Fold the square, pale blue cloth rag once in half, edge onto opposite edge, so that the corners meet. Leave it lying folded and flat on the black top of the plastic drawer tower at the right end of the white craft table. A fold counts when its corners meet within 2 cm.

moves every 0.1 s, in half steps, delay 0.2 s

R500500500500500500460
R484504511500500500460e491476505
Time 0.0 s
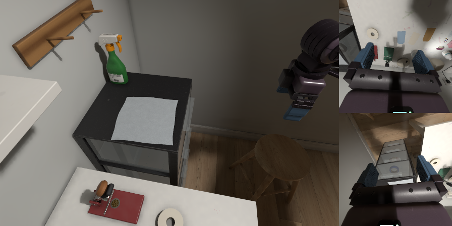C549 R579599340501600500480500402094e662576345 L517596241499600500480500402094e499557157

R458512527500498500460e470446513
R431520543e450442521
R413526552e426444523
R406528558501498502500e414438520
R404530558501496502500
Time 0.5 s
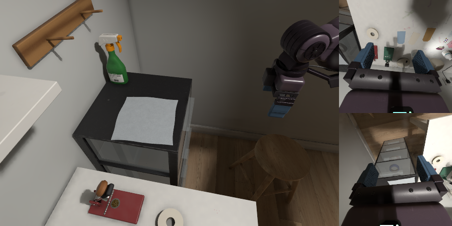C549 R569602346502600500480500402094e657568348 L517596241499600500480500402094e499557157

R404530557501496502500
R405530554501496502460
R409530553501498504462
R415530551501498504500
R417532551502496501500e359426459
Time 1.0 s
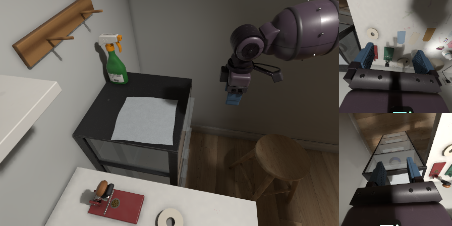C549 R545611360502600499483499401044e632548350 L518596241499600500480500402094e499557157

R412536550e357468458 Le500502500
R408542549501496502500
R408546549501496502500
R413546544501496502500
R426544533501496502500
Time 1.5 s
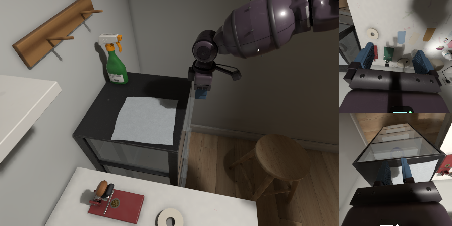C549 R523620374501600500486500401028e596534340 L517596241499600500480500402094e499558157

R446536524e419552463
R472520512e448524471
R488504503e479504485
R500500500501500502500
hold
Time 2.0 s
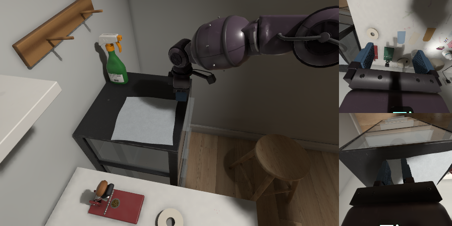C549 R509628380501600500488500401028e572547332 L517596241499600500480500402094e499558157

hold
hold
hold
hold
hold
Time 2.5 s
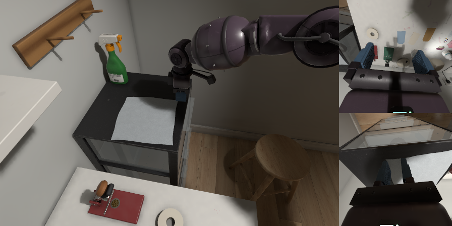C549 R509628380500600500488500401028e572547332 L517596241499600500480500402094e499558157

hold
R500498500 L500502500
R500496500 L500508500e494514502
L498516501499500498500e489528505
R501500502e507492510 L498524501e485538506
Re510492512 L498522501e483538507
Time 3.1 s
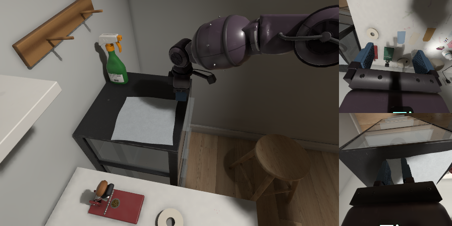C549 R509628380500600500488500401028e572547332 L517596241499600500480500402094e499559157

Re510494514 L502520499e481540507
Re510496514 L500520500e481538507
R498502499e508500512 L498522501e481536507
Re507502510 L500516500e486530508
R500500500 L504508499e490522507
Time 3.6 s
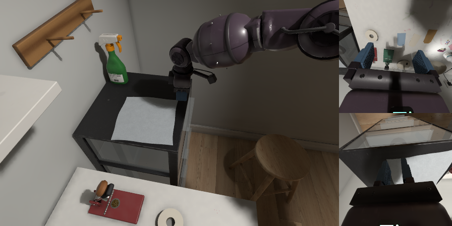C549 R509628380500600500488500401028e574545335 L517602241500600500480500402094e494569158

L504502499501500502500e495512505
L502500499
hold
hold
L500502500
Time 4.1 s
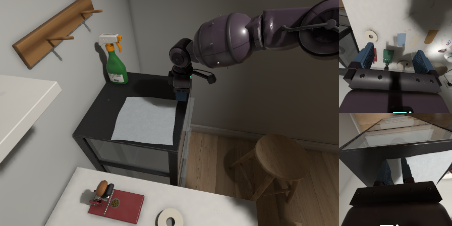C549 R509628380500600500488500401028e575546337 L517604241499600500480500402094e492574160

hold
hold
hold
R500498500
Re505500505 Le495504504
L500500500
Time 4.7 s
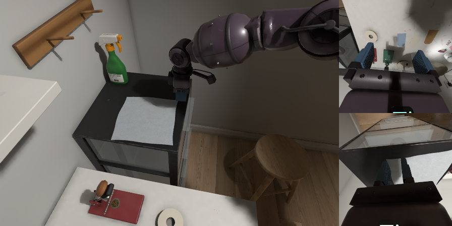C549 R509628380500600500488500401028e575546337 L517604241499600500480500402094e492574160

Re506502507 Le491510507
R500496500
Re509502508 L502498499e491510507
Re511504509 Le490510507
hold
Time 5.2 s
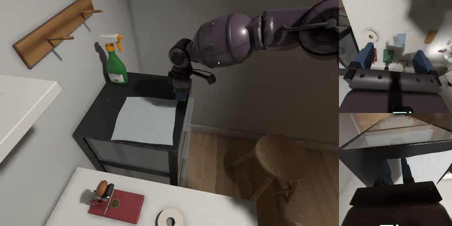C549 R509628380500600500488500401028e576546338 L517605241500600500480500402094e490576161

Re511506509 Le488512508
Re513508511 Le486512510
Re515514515 Le484518511
R496500501500500500500e514514513 Le486514510
Re514514513 Le486514510
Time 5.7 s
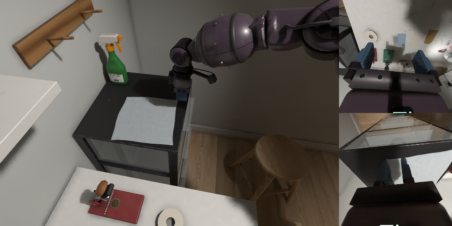C549 R510628380500600500488500401028e579548340 L518604241499600500480500402094e488579162

Re516516514 Le489512512
Re516520514 Le489514512
Re515524515 Le487516512
Re517526516 Le487514512
Re517530516 Le487514512
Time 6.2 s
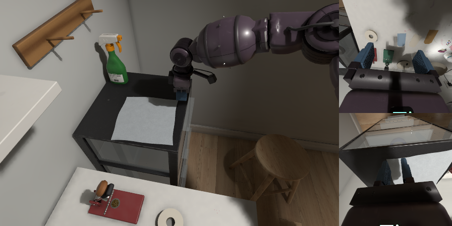C549 R509628380500600500488500401028e583552344 L518604241499600501480500402094e484582165

Re517530516 Le489514512
Re517534516 Le491514511
Re517536516 Le491512511
R502502499e515538516
Re515542516 L500502500e492512509
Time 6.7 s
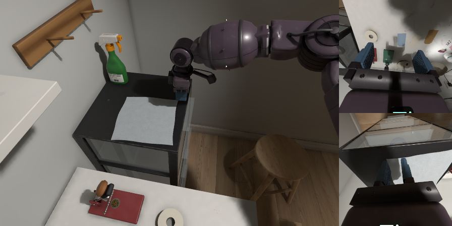C549 R509628380500600500488500401028e587560348 L517604241499600501481500402094e481586168

Re513544517 Le492510509
Re513548517
R500502500e511550518
Re508548514
Re505540511
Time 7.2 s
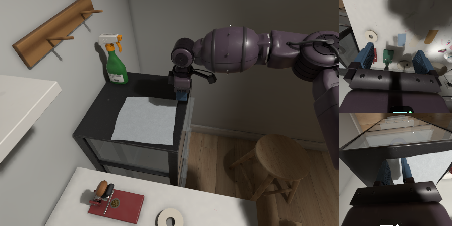C549 R509628380500600500488500401028e591571353 L518604241500600501480500402094e479589170

Re502530508
R500502500
L500502500
hold
hold
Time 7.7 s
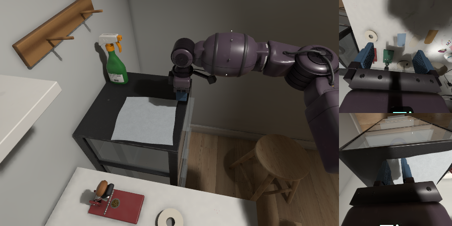C549 R509628380500600500488500401028e592581355 L517604242499600500481500402094e478590171

hold
hold
R490508509
R481516520
R474516526e435416460
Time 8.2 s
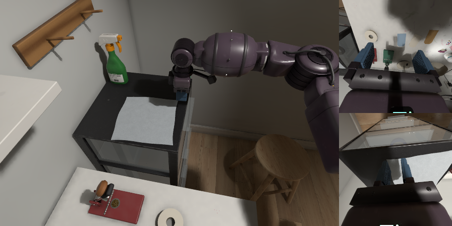C549 R509628380500600500488500401028e592580355 L517605241499600500480500402094e478590171

R475524528e434452467
R473534529500498500500
R477538521
R485536513
R495524505
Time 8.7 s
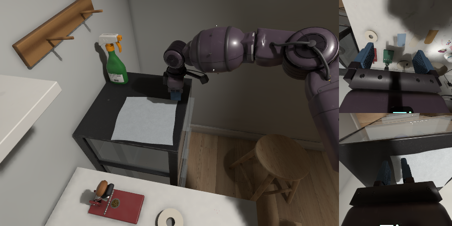C549 R504634386500600500489500401028e577565347 L518605241499600500480500402094e478590171

hold
R498502501
hold
L500500500
hold
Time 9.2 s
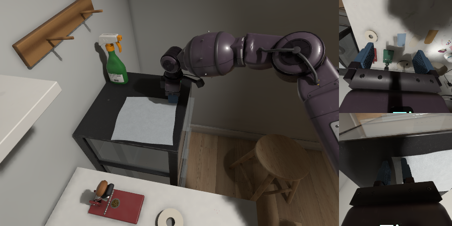C549 R502639388500600500489500401028e573566346 L517605241499600501481500402094e478590171

R499502498
R500508500
R500512500
R500512500
R500512500
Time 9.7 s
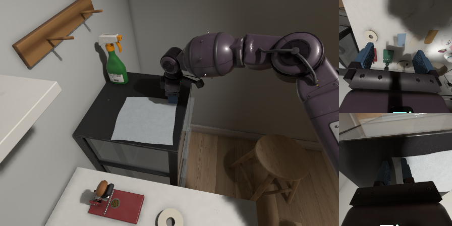C549 R502640388500600500489500401028e572567346 L517605241499600501480500402094e478590171

R500512500
R500500500
hold
hold
hold
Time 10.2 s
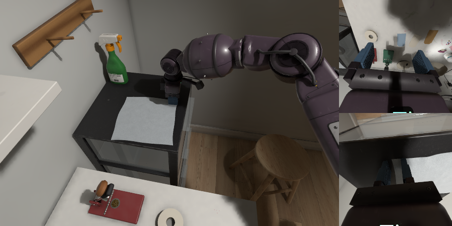C549 R501641388500600500489500401028e572567346 L517605241500600500480500402094e478590171

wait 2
R500502500
R500504500500500500481
hold
R499504498
R499504488
R498504480500500500484
R500504485
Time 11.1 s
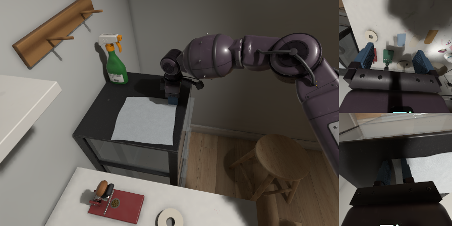C549 R501641388500600500489500401022e572567346 L518605241499600501480500402094e478590171

hold
hold
hold
R500504500
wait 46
R495486495
R487464491
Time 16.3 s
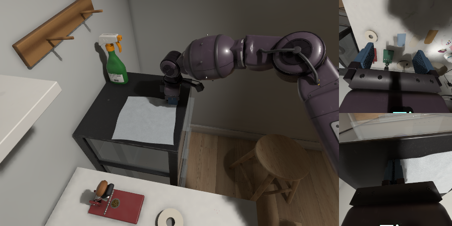C549 R501641385500600500489500401003e573566346 L518604241499600501480500402094e478590171

R478442481501502502500
R470432473
R462432461
R455438451
R455446438
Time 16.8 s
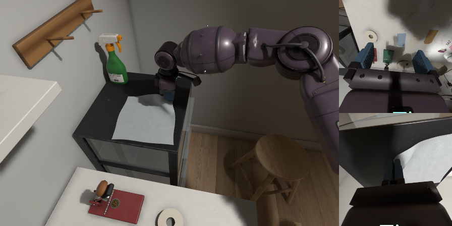C549 R496629381499600500488500401003e573563345 L518604241499600501480500402094e478590171

R463454427
R487472418e508466483
R513490413499502498500e530472496
R533504418e551486510
R542512430e555500520
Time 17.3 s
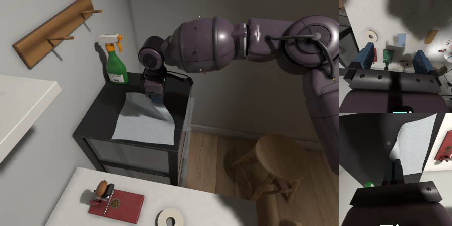C549 R488618363500600501488500401003e569555339 L517605241500600500480500402094e478590171

R540518445e549506519
R534516459
R521510477
hold
hold
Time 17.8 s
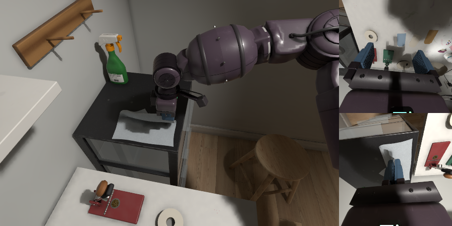C549 R497621347500600500487500401003e581554343 L517604241500600501481500402094e478590171

hold
hold
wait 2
R497526482500502500500
R496552464500504500500
R496564457500504500500
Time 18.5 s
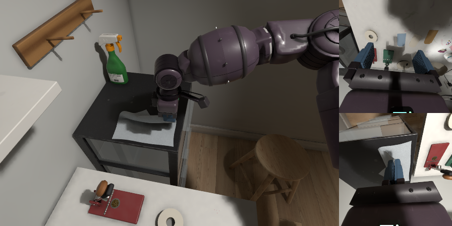C549 R498621347500600500487500401003e582555343 L518605241499600501480500402094e478590171

R496560464498504501500
R497552474
R499542482500502500525
R499524490
hold
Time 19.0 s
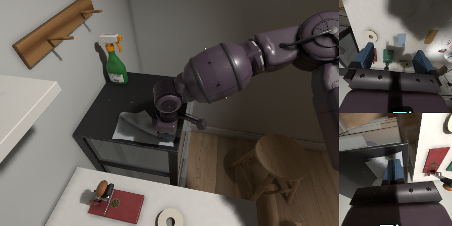C549 R497635339500600500484500401003e577555341 L518604241499600500480500402094e478590171

hold
hold
hold
hold
hold
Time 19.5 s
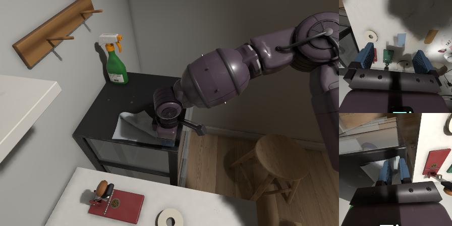C549 R497638337500600500483500401028e575555341 L518604241499600501480500402094e478590171

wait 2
R496476507501502502500
R490454515501508502500
R479444529502518506500
R468452542504530507500e489482484
R459464560507536509500e476482480
